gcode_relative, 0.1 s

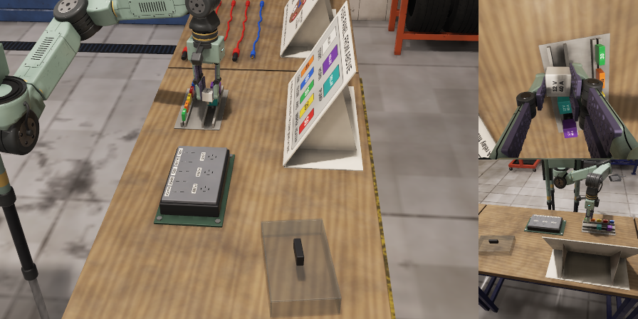R 690 197 981, 0 0 -100, -96 27 0, 27. Base. Camera 771 -1219 1757, 0 82 -58, 100 -1 -2

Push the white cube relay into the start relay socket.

G91 G1 X0.6 Y-8.9 Z1.7 A0.0 B-0.1 C-3.5 S18.5
